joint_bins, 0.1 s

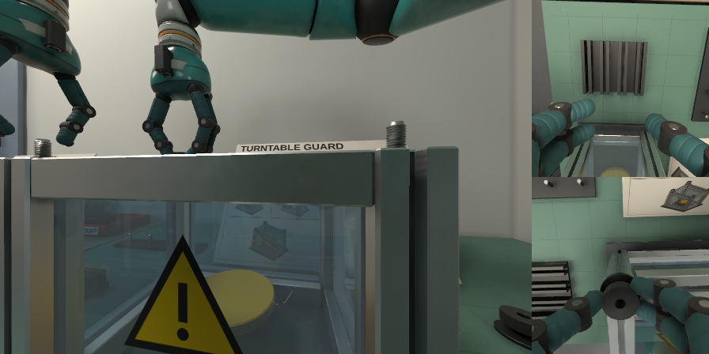R joints 132 39 -80 82 -67 94 8, 486 15 211, 1 -1 -100, -43 -90 1, 23, tips 0 -22 145, 12 17 146, -12 19 146. L joints 131 69 -84 94 -65 98 25, 498 193 237, -1 0 -100, 88 -48 -1, 43, tips 0 31 145, 12 -30 146, -12 -30 146. Torso joints 420. Base. Head -17 0. Camera 188 -27 175, 96 -30 0, -30 -96 0

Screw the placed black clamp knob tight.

135 128 121 127 134 125 151 16 128 128 128 128 128 128 128 128 128 130 129 129 128 128 130 128 88 128 128 128 128 128 128 128 128 128 126 128 128 128 128 128
